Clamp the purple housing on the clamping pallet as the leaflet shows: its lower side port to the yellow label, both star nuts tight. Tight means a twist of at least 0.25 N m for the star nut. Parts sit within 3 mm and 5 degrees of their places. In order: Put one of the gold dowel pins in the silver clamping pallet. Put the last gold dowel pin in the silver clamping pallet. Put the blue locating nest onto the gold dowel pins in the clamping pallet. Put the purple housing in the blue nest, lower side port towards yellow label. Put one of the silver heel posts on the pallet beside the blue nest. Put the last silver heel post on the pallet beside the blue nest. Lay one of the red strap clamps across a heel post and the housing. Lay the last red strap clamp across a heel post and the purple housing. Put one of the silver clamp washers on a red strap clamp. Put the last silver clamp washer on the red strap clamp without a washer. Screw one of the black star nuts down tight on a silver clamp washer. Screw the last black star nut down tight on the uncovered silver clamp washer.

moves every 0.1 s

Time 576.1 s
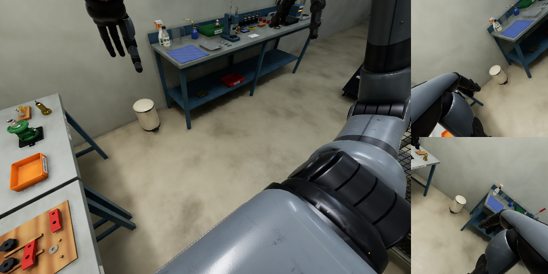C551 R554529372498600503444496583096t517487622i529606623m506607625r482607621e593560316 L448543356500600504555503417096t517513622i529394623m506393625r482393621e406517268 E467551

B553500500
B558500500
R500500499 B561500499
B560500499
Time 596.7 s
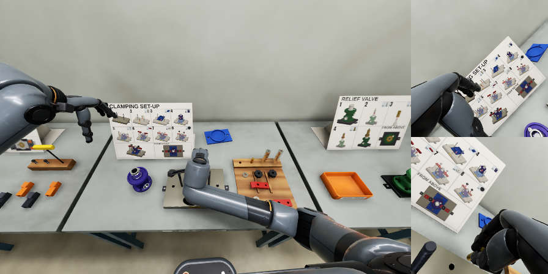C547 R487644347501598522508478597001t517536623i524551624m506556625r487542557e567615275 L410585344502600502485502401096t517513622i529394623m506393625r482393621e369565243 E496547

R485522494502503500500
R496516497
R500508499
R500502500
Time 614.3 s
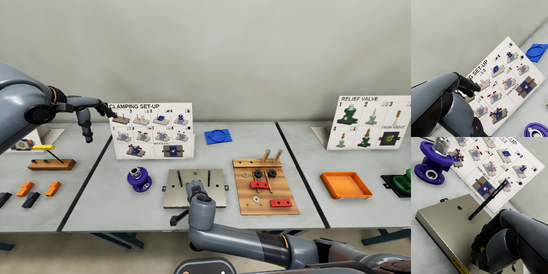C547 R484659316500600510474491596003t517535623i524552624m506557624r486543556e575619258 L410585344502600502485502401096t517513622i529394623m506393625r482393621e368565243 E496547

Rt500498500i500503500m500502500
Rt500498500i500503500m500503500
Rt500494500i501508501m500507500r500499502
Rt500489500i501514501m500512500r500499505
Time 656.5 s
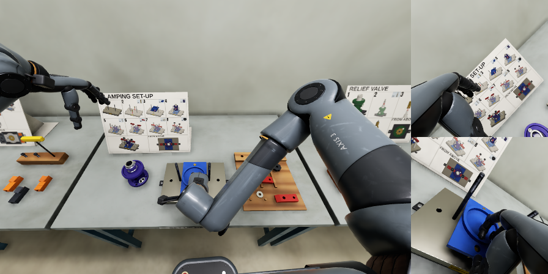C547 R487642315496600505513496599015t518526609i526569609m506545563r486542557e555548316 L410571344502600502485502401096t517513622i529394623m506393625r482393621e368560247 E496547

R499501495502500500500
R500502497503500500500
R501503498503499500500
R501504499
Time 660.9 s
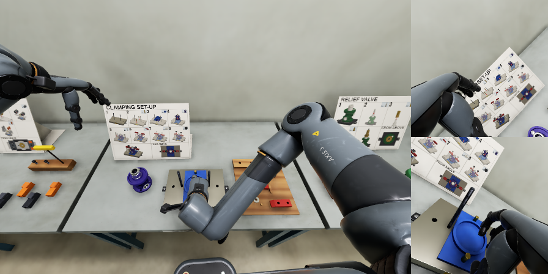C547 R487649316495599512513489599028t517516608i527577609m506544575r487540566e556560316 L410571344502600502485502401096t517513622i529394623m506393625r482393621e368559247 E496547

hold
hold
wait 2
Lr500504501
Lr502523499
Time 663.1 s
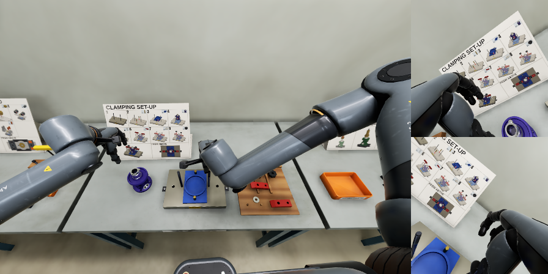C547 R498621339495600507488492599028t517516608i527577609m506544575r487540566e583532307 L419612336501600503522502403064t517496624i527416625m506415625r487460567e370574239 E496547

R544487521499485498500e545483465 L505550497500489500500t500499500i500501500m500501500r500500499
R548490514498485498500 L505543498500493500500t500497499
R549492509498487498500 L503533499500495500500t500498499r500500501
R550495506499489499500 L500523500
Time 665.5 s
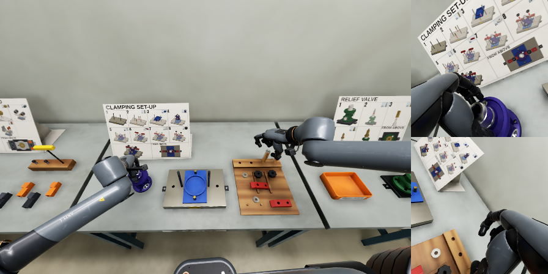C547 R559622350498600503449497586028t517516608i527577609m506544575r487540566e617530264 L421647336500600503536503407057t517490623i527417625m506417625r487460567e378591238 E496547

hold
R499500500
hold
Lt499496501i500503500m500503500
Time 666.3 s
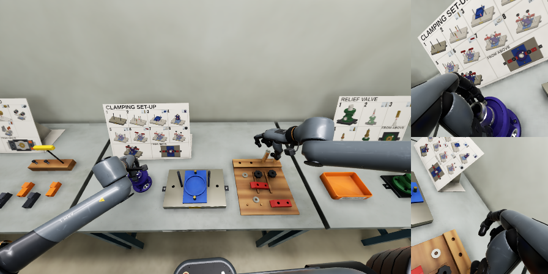C547 R559622350498600503449497586028t517516608i527577609m506544575r487540566e617530264 L421647336500600503536503407045t517484624i526423625m506423625r487460567e378591238 E496547

Li500505500m500505500
Lt500496500i499505500m500505500
Lt500495500i499505500m500505500
Lt500495500i499505500m500505500
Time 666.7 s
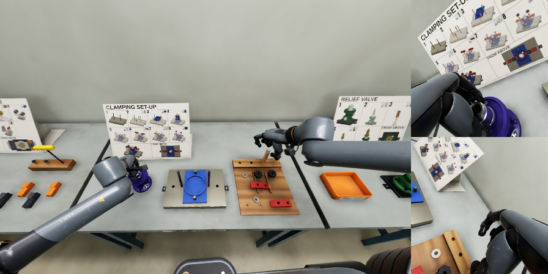C547 R559622350498600503449497586028t517516608i527577609m506544575r487540566e617530264 L421647336500600503536503407033t517479624i526429625m506429625r487460567e378591238 E496547

Lt500495500i499506500m500505500
Lt500499500i499506500m500502500
Lt501485496i499507498m500507497r500500498
Lt503469489i499514495m500514494r500500497
Lt504463486i499517494m500516493
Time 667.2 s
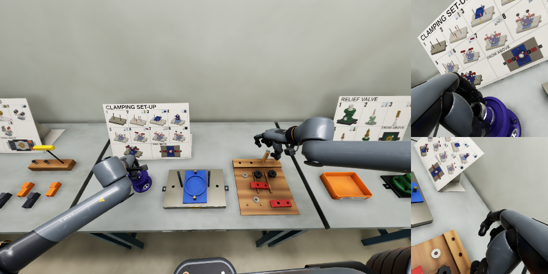C547 R559623350498600503449497586028t517516608i527577609m506544575r487540566e617530264 L421647336500600503536502407027t517476623i525432625m506432624r487460565e378591238 E496547

Lt503471490i499514496m500513495r500500497
Lt503468488i499516495m500515494r500500497
L499499500t504464486i499519494m500517493r500500497
L499496500t504461483i498521493m500519492r500500497
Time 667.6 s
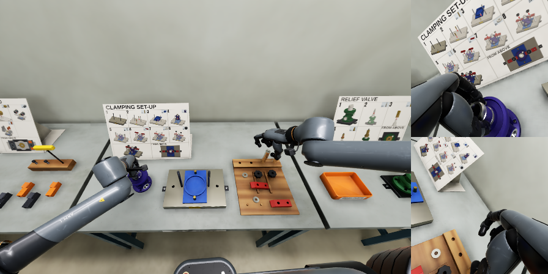C547 R559622350498600503449497586028t517516608i527577609m506544575r487540566e617530264 L421647335500600503536502407027t517475623i525432625m506432624r487460561e378591238 E496547

L499492501t504463485i498519494m500518493r500500497
L500486501t505463484
L501480500t506461483i498520493m500519492r500499498
L501476499m500520491r500499498
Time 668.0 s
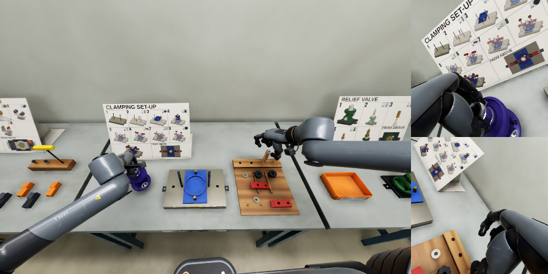C547 R559622350498600503449497586028t517516608i527577609m506544575r487540566e617530264 L421642335500600503536502407027t516475623i525432625m506431625r487459558e377590238 E496547

L500477500
R501500499 L500485501
L501494500r500499499e497496502
hold
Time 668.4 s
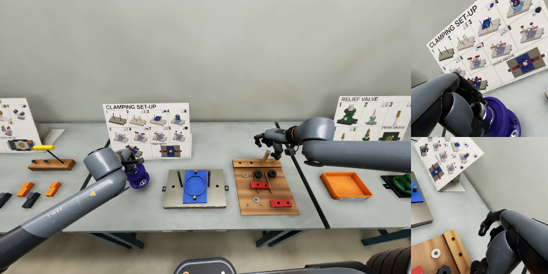C547 R559622350498600503449497586028t517516608i527577609m506544575r487540566e617530263 L421637336500600503536503407027t516475623i525432625m506431625r487458557e376587238 E496547

hold
L500497499
hold
L500497499
L500497499
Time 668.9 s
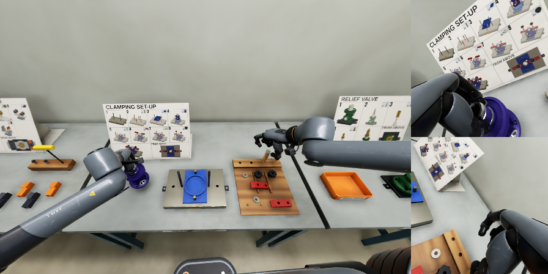C547 R559622350498600503449497586028t517516608i527577609m506544575r487540566e617530263 L421637336500600503536502407027t516475623i525432625m506431625r486458556e376587239 E496547

L500497498
hold
R500499499 L500497499
hold
L501492500
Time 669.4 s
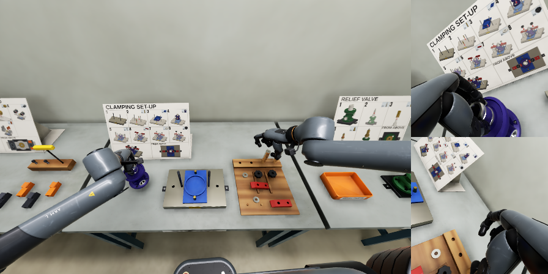C547 R559622350498600503449497586028t517516608i527577609m506544575r487540566e617530263 L420637335500600503536502407027t516475623i525432625m506431625r486458556e376587238 E496547

L503483501500502500500
L508472503501504500500
L515464507501505501500
R501500499 L524460512501507501500
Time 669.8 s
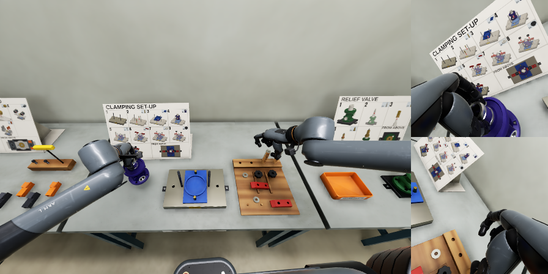C547 R559622350498600503449497586028t517516608i527577609m506544575r487540566e617530264 L424627337500600504531503405027t516475623i525432625m506431625r486458556e375585242 E496547

L533462517501510501500
L540466518502513502500
L543470517503515502500e511499538
R501500499 L546474512503518501500e511498534
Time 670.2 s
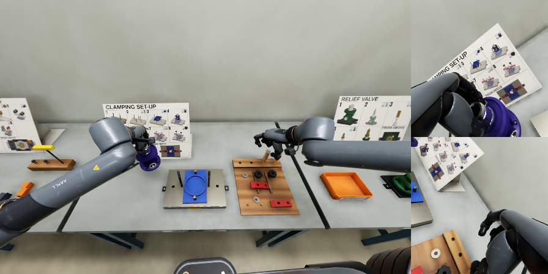C547 R559622350499600503449497586028t517516608i527577609m506544575r487540566e617530263 L440613344498600506513507401026t516475623i525432625m506431625r486458556e379585257 E496547

L549476505504521501500e511499529
L550479495504522501500
R500499499 L549481486504522501500
L549485480504520501500
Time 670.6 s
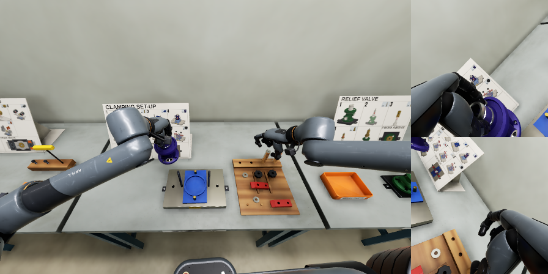C547 R559622350498600503449497586028t517516608i527577609m506544575r487540566e617530263 L461604343499599512480512403026t516475623i525432625m506431625r486458556e384585268 E496547

L548489477504517500500
L546497478503514499500
L543508481502511499500
L531523482501508500500
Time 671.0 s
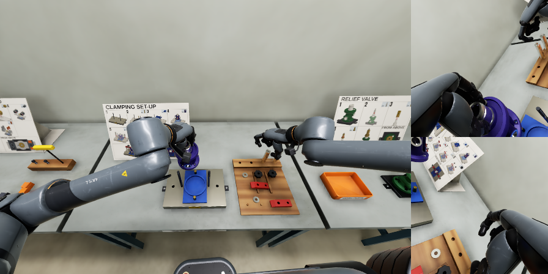C547 R559622350498600503449497586028t517516608i527577609m506544575r487540566e617530264 L481604334502599517459516410026t516475623i525432625m506431625r486458556e391589275 E496547

L514538482501505500500t507462484
R499499499 L502544482e494513475
L498543482e494511475
L498535485e496510479
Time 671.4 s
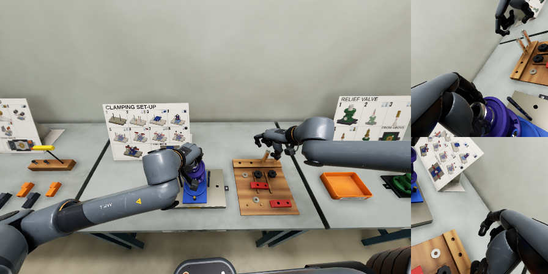C547 R559622350498600503449497586028t517516608i527577609m506544575r487540566e617530264 L485623327503598517455517412026t517475623i525432625m506431624r486458556e391596267 E496547

L500525490e498508485
L501512495e499504492
R502500499 L501504498e499501498
hold
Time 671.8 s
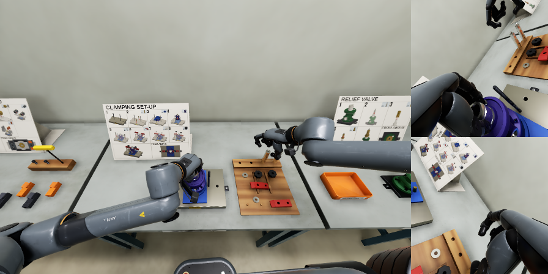C547 R559622350498600503449497586028t517516608i527577609m506544575r487540566e617530263 L485631324503598517455517412026t517475623i525432625m506432624r486458556e390598262 E496547

L500497499
hold
L500498499501501501500
L500501500502503502500
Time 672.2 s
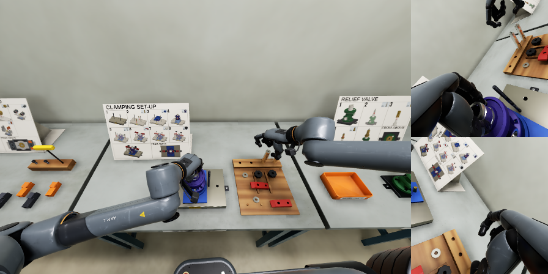C547 R559622349498600503449497586028t517516608i527577609m506544575r487540566e617530263 L485631324502598517455517412026t517475623i525432625m506432624r486458556e390598263 E496547

L500503501502503502500
L500502500
R499500500 L500502499
L499503499
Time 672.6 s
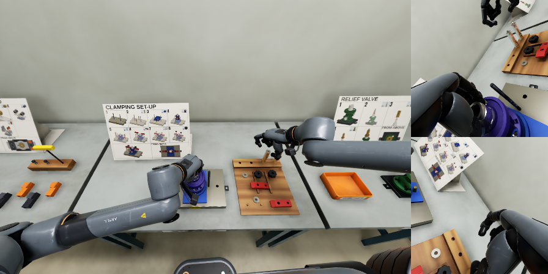C547 R559622350498600503449497586028t517516608i527577609m506544575r487540566e617530263 L485634325501598519452517414026t518475623i525432625m506432624r486458556e390598262 E496547

L499502499
R500499499 L499501500
L500501498
L500499496t504462484
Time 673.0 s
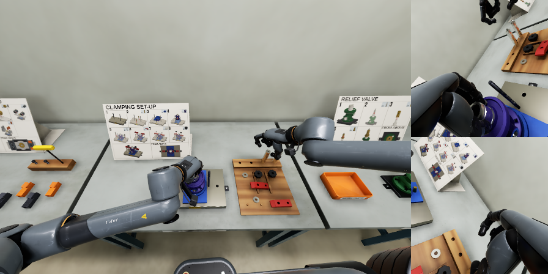C547 R559622350498600503449497586028t517516608i527577609m506544575r487540566e617530263 L484635325501598519452517414026t518475623i525432625m506432624r486458556e390598261 E496547

L500498495
L501498494
L501499497499500500500
L500499502496500500500
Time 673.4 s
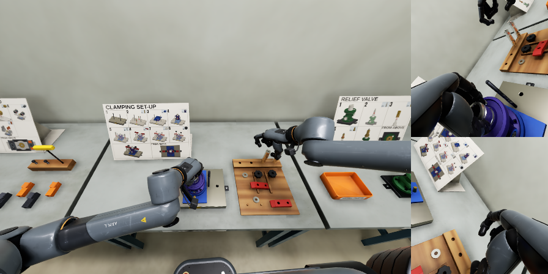C547 R559622350498600503449497586028t517516608i527577609m506544575r487540566e617530264 L485636323501598518452517414026t517475623i525432625m506431624r486458556e390599261 E496547

L499499505494500500500
L499499507493500500500
L499499507494500500500
L500499506495500500500
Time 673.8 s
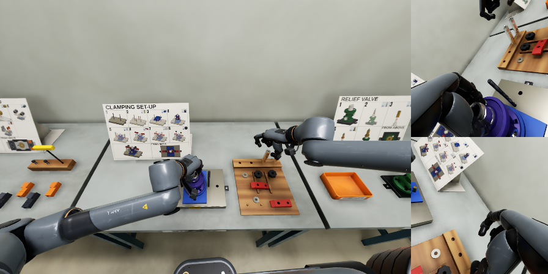C547 R559622350498600503449497586028t517516608i527577609m506544575r487540566e617530263 L484637326501600509452508413026t517475623i525432625m506431624r486458556e391597265 E496547

L500498504496500500500
hold
hold
hold
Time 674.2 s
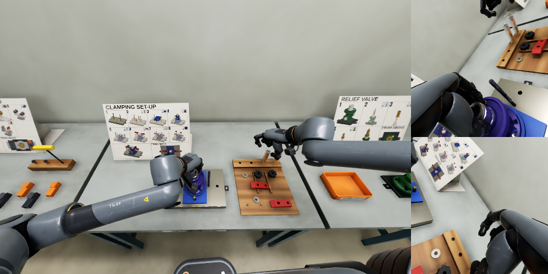C547 R559622350498600503449497586028t517516608i527577609m506544575r487540566e617530263 L484637327501600505452505412026t517475623i525432625m506431624r486458556e391597266 E496547

L500499501499499500500
L500499503499498500500
L500498502
hold
L500498499500500500500
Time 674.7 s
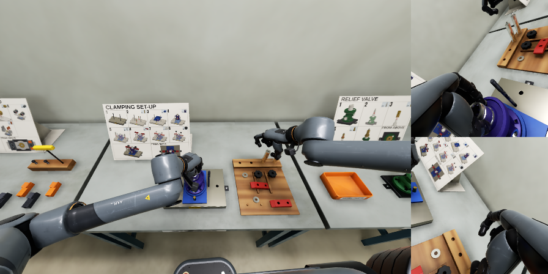C547 R559622350498600503449497586028t517516608i527577609m506544575r487540566e617530264 L484637328501600504454504411026t517475623i525432625m506431624r486458556e392597267 E496547

hold
L500500500t503470489i499516495m500516493
Lt501490498i500505499m500506498
Lt500501500i500499500m500499500
Lt500501500i500499500m500499500
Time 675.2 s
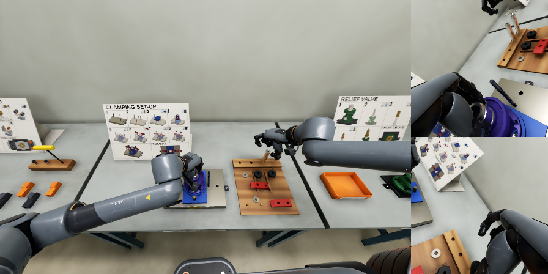C547 R559622350498600503449497586028t517516608i527577609m506544575r487540566e617530264 L484637328501600504454504411029t517476624i525431625m506431625r486458556e392597267 E496547

Lt500501500i500498500m500498500
Lt500501500i500498500m500498500
Lt500506500i501495500m500495500r500501502
Lt500511500i501490500m500490500r500501505
Lt500513500i501488500m500488500r500501505
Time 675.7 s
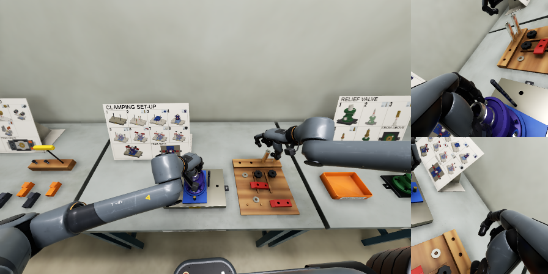C547 R559622350498600503449497586028t517516608i527577609m506544575r487540566e617530264 L484637328501600504454504411042t517483624i526425625m506424625r487459559e392597267 E496547

Lt500508500m500492500r500501506
Lr500501505
Lr500501504
hold
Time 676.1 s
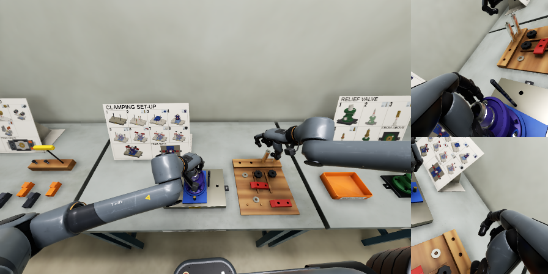C547 R559622350498600503449497586028t517516608i527577609m506544575r487540566e617530264 L484637328501600504454504411058t517491624i527416625m506416625r487460566e392597267 E496547

Lt500499500r500500501
Lr500500501
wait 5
L501500501
hold
L500500500
hold
hold
Rt500498503i500503505m500500504
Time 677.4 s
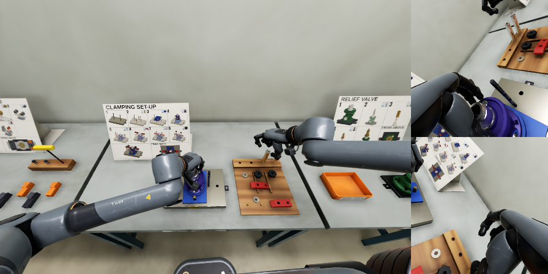C547 R559622350498600503449497586028t517516608i527577609m506544575r487540566e617530264 L485637328501600504454504411057t517490624i527416625m506416625r487460567e392597267 E496547

Rt499491511i501512513m500505522
Rt499481515i502522515m500529543
Rt500475510i502524508m500554543
Ri501514502m500552526
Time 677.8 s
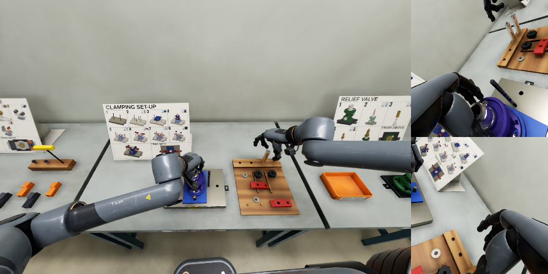C547 R559622350498600503449497586071t516498623i529601624m506569618r487540566e617530264 L485637328501600504454504411057t517490624i527416625m506416625r487460567e392597267 E496547

Ri501506499m500537507
Rt500496500m500517500
Rm500507499
hold
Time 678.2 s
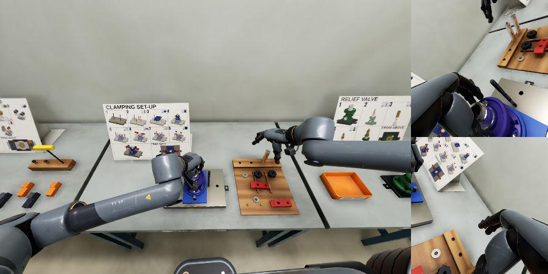C547 R559622350498600503449497586096t517487622i529606623m506607625r487540566e617530264 L485637328501600504454504411057t517490624i527416625m506416625r487460567e392597267 E496547

R501500501t500503501i500497501m500498500 L500498500
R505500505t500508502i499492502m500492500 L500490500
R509501511t500513502i499489501m500488500 L499481501
R514503520t500512501i499488501m500489500 L495469503
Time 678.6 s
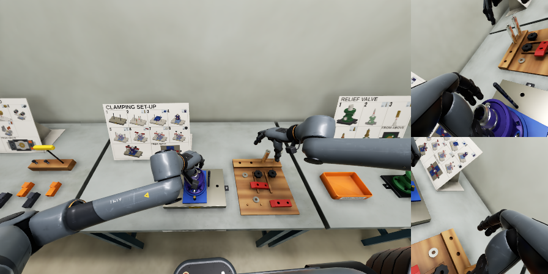C547 R561623352498600503449497586087t517495624i528598625m506599625r487540566e616530265 L484633329501600504454504412057t517490624i527416625m506416625r487460567e392596269 E496547

R518505526t500511500i499490500m500488500 L489461508e492480512
R519509527t500509500i499490500m500488500 L478462516
R516512523t500510500i499491500m500488500 L468468523499500500500
R510512515t500510500i499490500m500488500e496506513 L461475526
